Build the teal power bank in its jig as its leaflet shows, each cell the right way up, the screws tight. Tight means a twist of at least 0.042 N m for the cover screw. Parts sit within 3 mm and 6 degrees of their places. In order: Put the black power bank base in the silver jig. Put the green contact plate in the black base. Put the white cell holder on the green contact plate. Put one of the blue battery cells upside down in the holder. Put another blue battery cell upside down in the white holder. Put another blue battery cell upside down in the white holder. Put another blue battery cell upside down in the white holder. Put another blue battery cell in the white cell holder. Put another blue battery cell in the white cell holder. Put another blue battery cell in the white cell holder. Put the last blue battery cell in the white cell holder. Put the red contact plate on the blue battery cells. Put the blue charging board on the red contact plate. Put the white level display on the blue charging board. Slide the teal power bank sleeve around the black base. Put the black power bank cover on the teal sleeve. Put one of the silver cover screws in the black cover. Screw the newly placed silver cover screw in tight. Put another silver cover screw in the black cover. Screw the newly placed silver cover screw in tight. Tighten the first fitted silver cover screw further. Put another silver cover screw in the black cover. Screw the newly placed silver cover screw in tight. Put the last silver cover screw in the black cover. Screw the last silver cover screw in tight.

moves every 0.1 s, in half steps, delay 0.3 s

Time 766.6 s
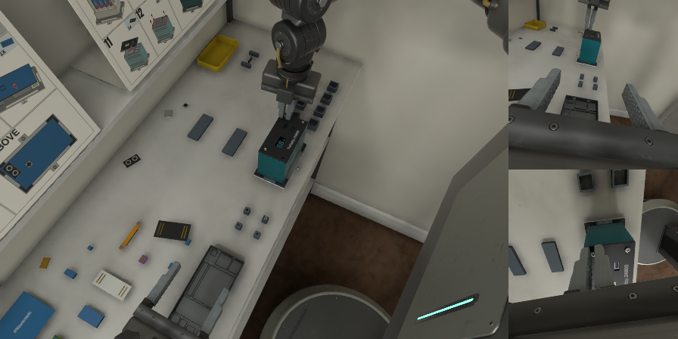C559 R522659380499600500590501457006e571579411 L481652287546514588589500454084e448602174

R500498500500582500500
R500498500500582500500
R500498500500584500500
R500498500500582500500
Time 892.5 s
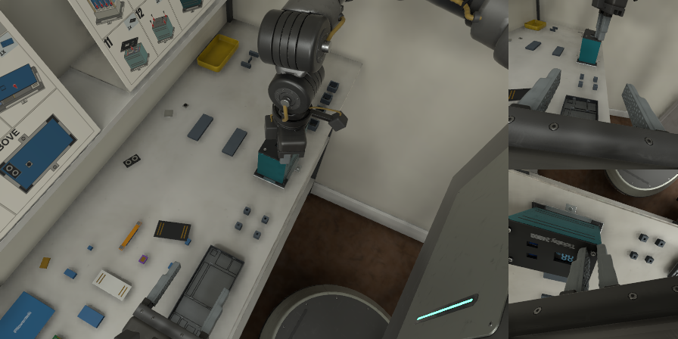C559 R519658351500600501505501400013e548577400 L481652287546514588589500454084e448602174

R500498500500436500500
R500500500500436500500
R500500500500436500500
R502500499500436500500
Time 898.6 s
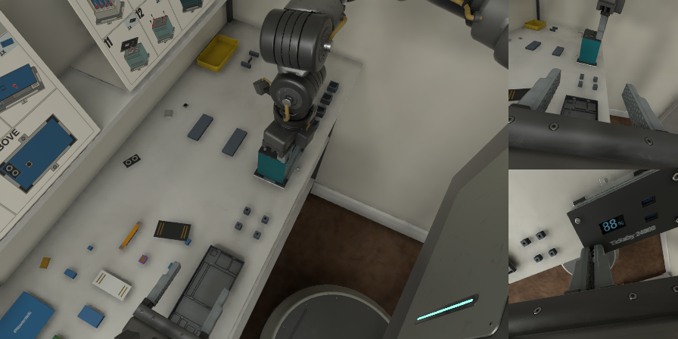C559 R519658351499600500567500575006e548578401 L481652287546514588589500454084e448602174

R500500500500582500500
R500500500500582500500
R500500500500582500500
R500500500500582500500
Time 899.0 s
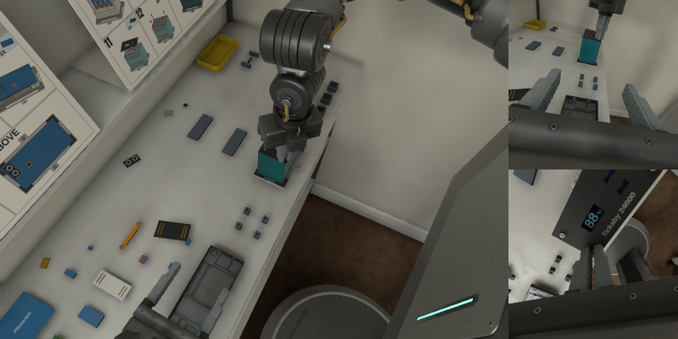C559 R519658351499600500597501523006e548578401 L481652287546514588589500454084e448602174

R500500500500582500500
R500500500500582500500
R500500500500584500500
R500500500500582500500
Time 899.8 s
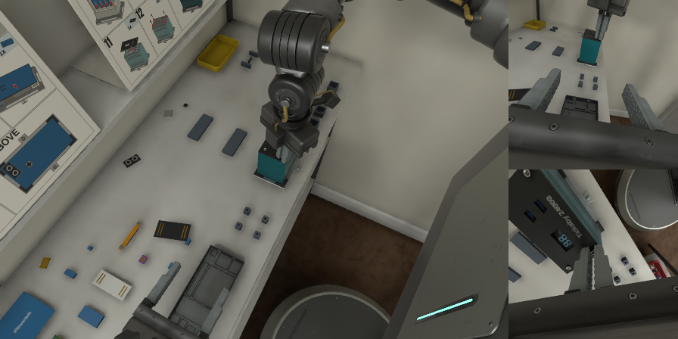C559 R519658351500600501558501418006e547577400 L481652287546514588589500454084e448602174

R500500500500544500500
hold
hold
R500500500500500500514
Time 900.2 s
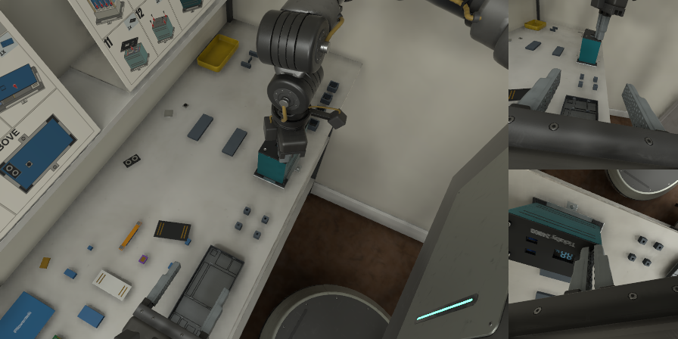C559 R519658351501600501507501400006e547577400 L481652287546514588589500454084e448602174

R500500500500500500507
hold
R500500500500500500495
hold
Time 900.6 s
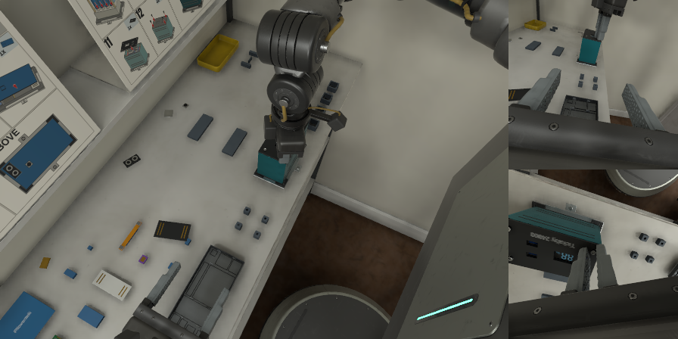C559 R519658351501600501504501400018e547577400 L481652287546514588589500454084e448602174

hold
hold
hold
hold
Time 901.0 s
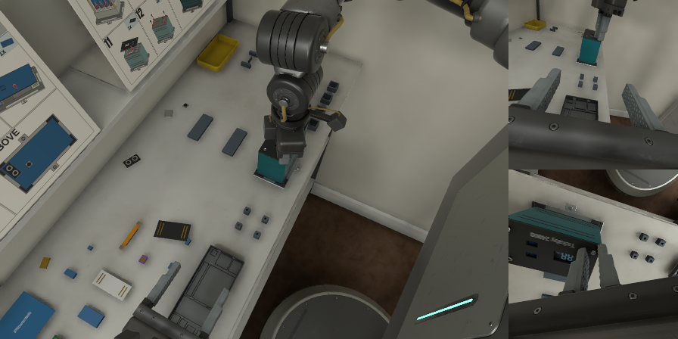C559 R519658351501600501504501400015e547577400 L481652287546514588589500454084e448602174

hold
R500500500500500500503
hold
hold
R502500499500500500495
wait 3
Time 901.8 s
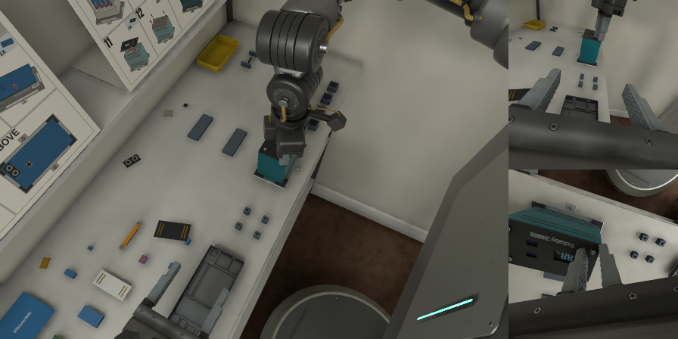C559 R519658351501600501504501400018e547577400 L481652287546514588589500454084e448602174

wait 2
R500500500500492500500
R500500500500468500500
R500500500500448500500
R500498500500438500500
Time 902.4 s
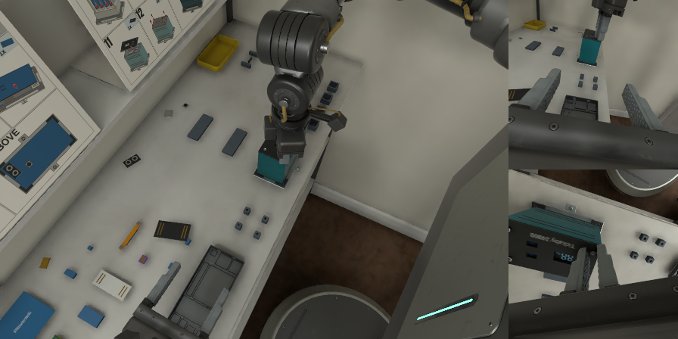C559 R519658351501600501505501400013e547577400 L481652287546514588589500454084e448602174

R501498502500436500500
R501500502500436500500
R500500500500438500500
R502500499500438500500
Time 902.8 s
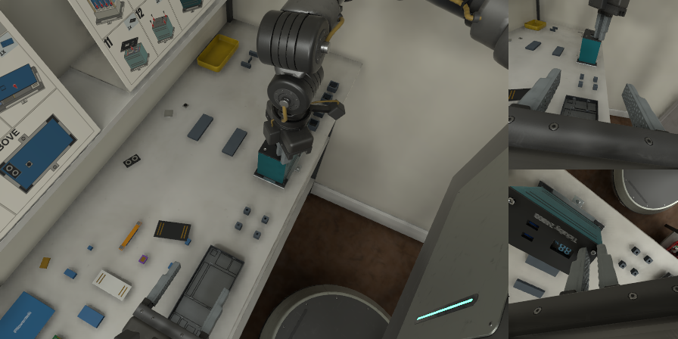C559 R519658351500600501541501409013e547577400 L481652287546514588589500454084e448602174

R500500500500436500500
R500500500500436500500
R500500500500436500500
R502500499500436500500
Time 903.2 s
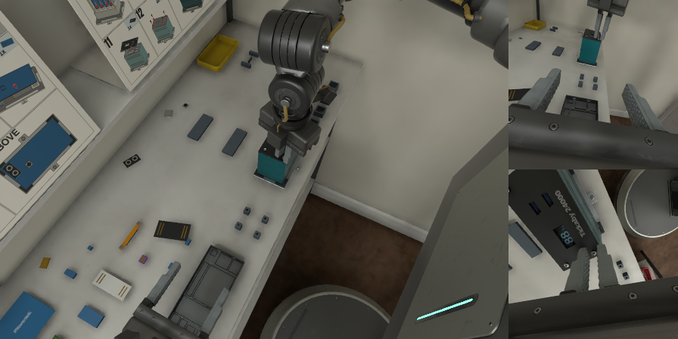C559 R519658351500600501577501436013e547577400 L481652287546514588589500454084e448602174

R502500499500436500500
R499500498500436500500
R499500498500436500500
R500500500500436500500
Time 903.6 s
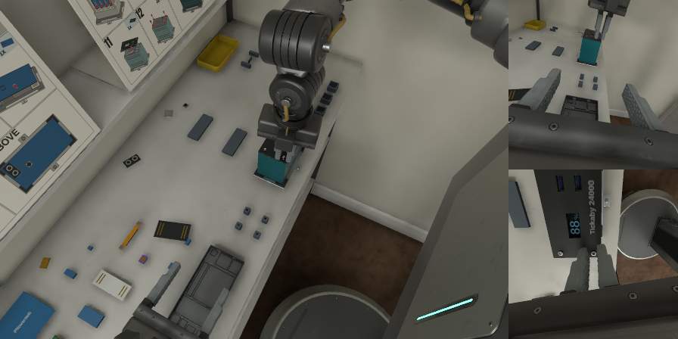C559 R519658351499600501598501478013e548577400 L481652287546514588589500454084e448602174

R500500500500436500500
R500500500500436500500
R500500500500436500500
R501500502500436500500
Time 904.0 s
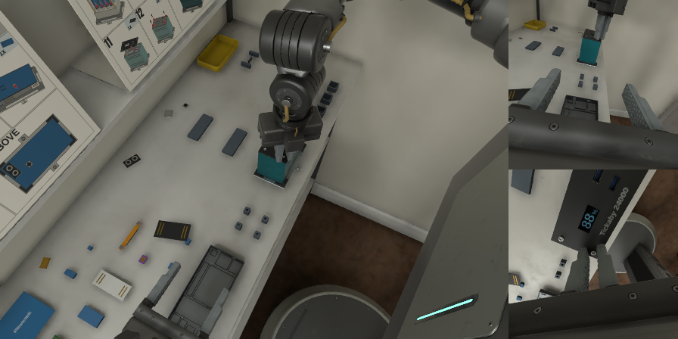C559 R519658351499600501597501524013e548577401 L481652287546514588589500454084e448602174

R500500500500436500500
R500498500500436500500
R500498500500436500500
R501500502500436500500
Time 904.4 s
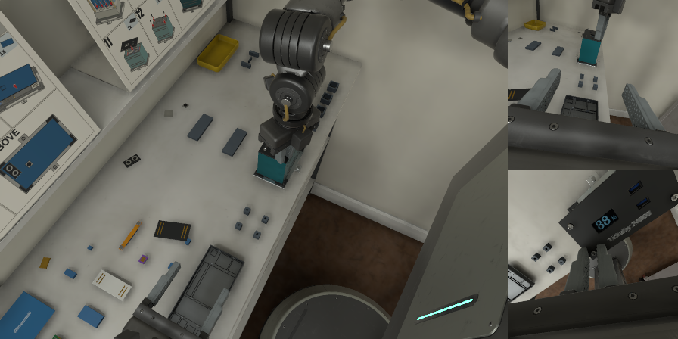C559 R519659351499600500576501565013e548577401 L481652287546514588589500454084e448602174

R500500500500436500500
R502500499500438500500
R502500499500436500500
R500500500500444500500
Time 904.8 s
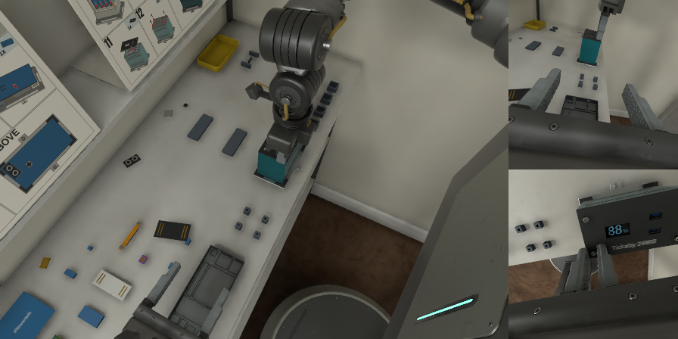C559 R519658351499600500538500592013e548577401 L481652287546514588589500454084e448602174

R500500500500466500500
hold
hold
hold
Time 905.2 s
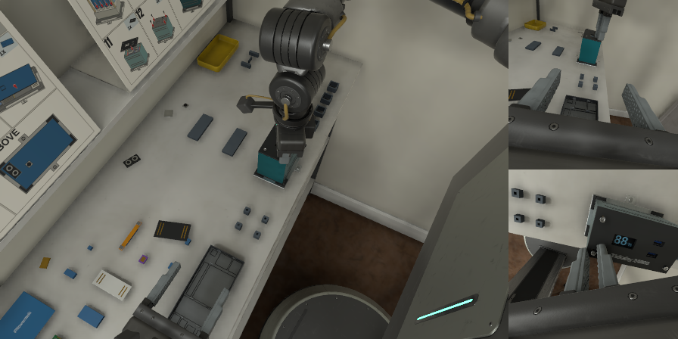C559 R519658351499600500497500600013e549577401 L481652287546514588589500454084e448602174

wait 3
R500500500500500500497
R500500500500500500497
R500500500500500500505
R500500500500500500505
R500500500500500500505
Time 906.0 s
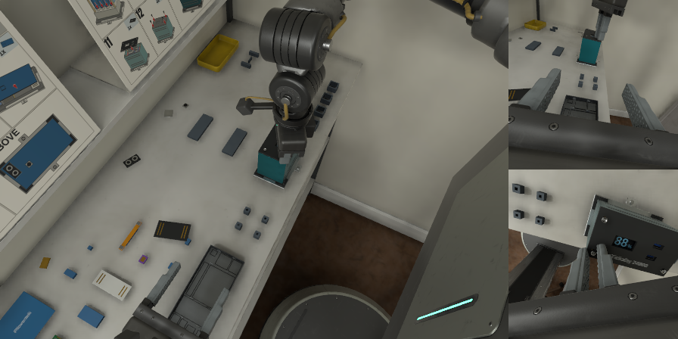C559 R519658351499600500495500600013e549577401 L481652287546514588589500454084e448602174

R500500500500500500505
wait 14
R500500500500510500500
R500500500500540500500
R500500500500568500500
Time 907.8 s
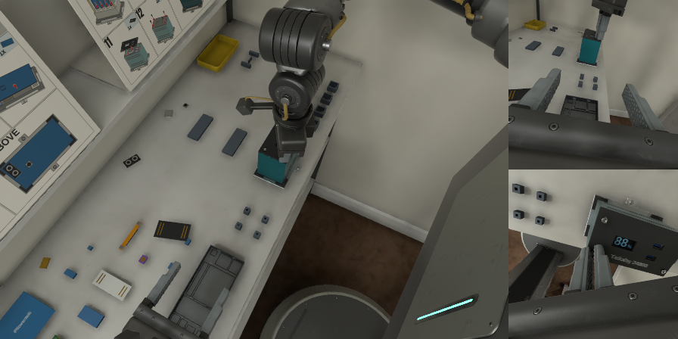C559 R519658351499600500495500600006e549577401 L481652287546514588589500454084e448602174

R500500500500582500500
R500500500500582500500
R500500500500582500500
R500500500500584500500
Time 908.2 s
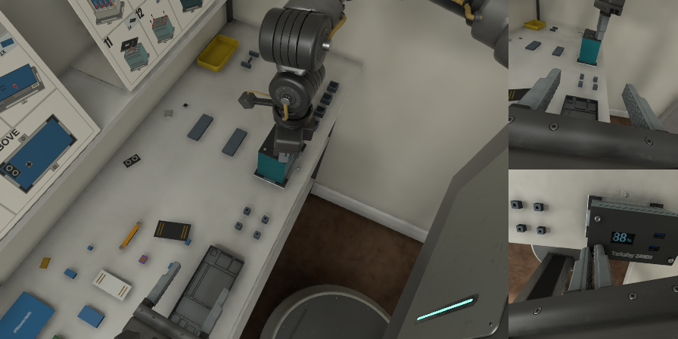C559 R519658351499600500521500598006e549578401 L481652287546514588589500454084e448602174

R500500500500582500500
R500500500500582500500
R500500500501582502500
R500500500501584502500
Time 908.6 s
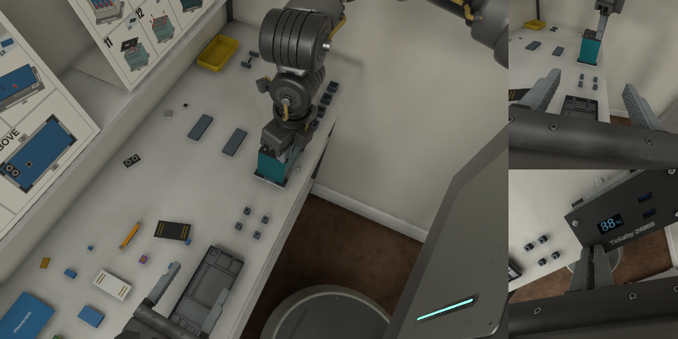C559 R519658351499600500573500569006e548578401 L481652287546514588589500454084e448602174

R500500500500582500500
R500500500500582500500
R500500500500582500500
R500500500500584500500
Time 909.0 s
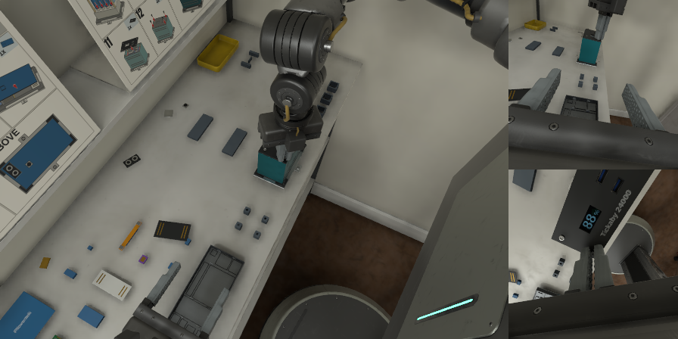C559 R519658351499600501599501516006e548578401 L481652287546514588589500454084e448602174

R500500500500582500500
R500500500500582500500
R500500500500582500500
R500500500500582500500
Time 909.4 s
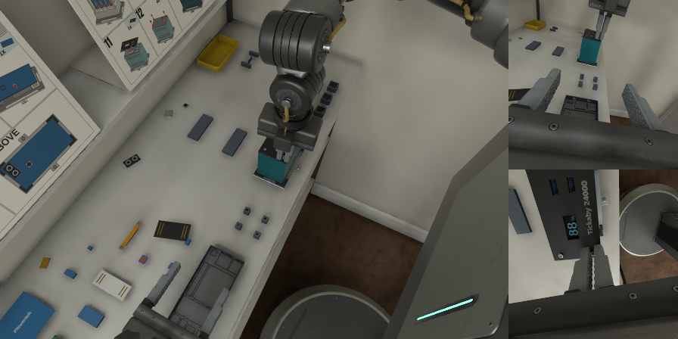C559 R519658351500600501590501457006e547577400 L481652287546514588589500454084e448602174

R500500500500582500500
R500500500500582500500
R500500500500574500500
R500500500501544502500
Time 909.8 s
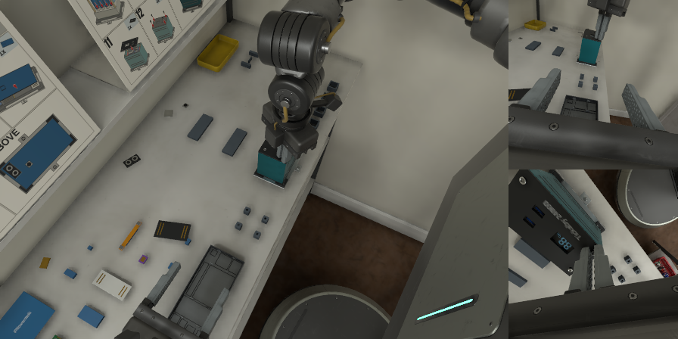C559 R519658351501600501551501414006e547577400 L481652287546514588589500454084e448602174

hold
hold
R500500500500500500515
R500500500500500500507
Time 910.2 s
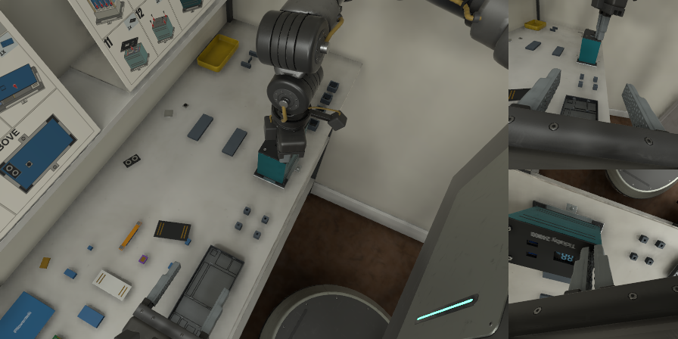C559 R519658351501600501505501400006e547577400 L481652287546514588589500454084e448602174

hold
hold
hold
hold
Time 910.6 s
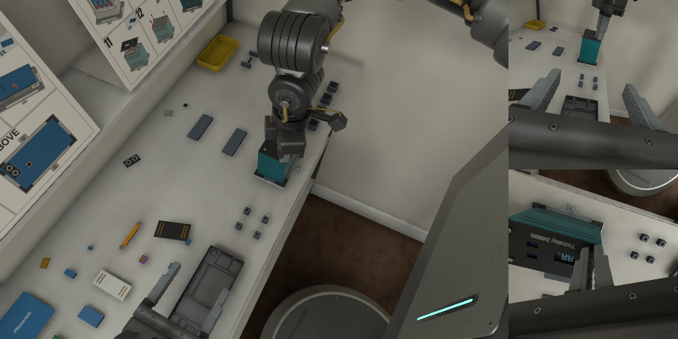C559 R519658351501600501504501400012e547577400 L481652287546514588589500454084e448602174

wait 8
R500500500500492500500
R500500500500470500500
R500500500500448500500
R500500500500438500500
R500500500500436500500
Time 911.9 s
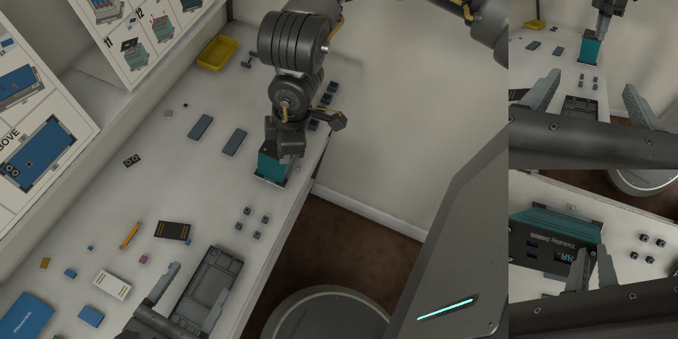C559 R519659351500600501506501400013e547577400 L481652287546514588589500454084e448602174

R500500500500436500500
R500500500500436500500
R500500500500436500500
R502498499500438500500
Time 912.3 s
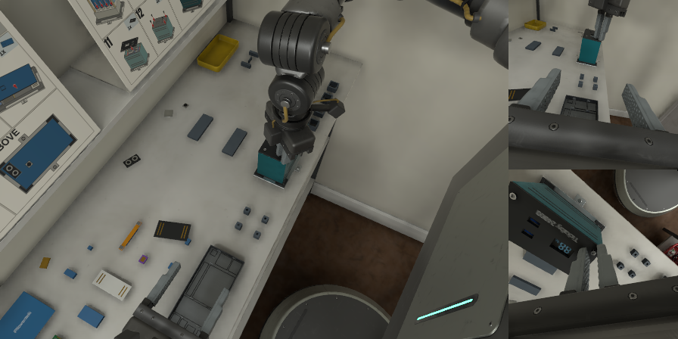C559 R519659351500600501546501411013e547577400 L481652287546514588589500454084e448602174

R500498500500436500500
R500500500500436500500
R500500500500436500500
R500500500500436500500
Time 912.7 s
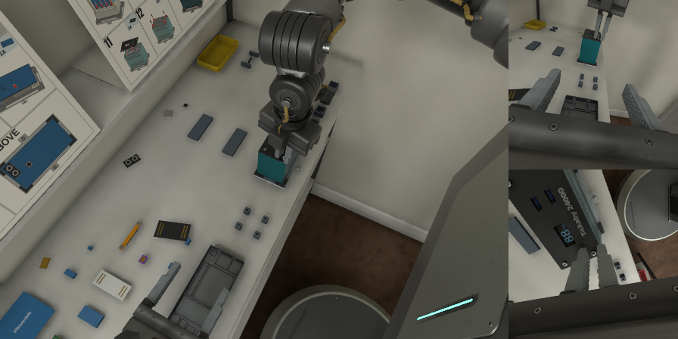C559 R519659351499600501581501441013e548577400 L481652287546514588589500454084e448602174

R500500500500436500500
R500500500500436500500
R500500500500436500500
R500500500500436500500
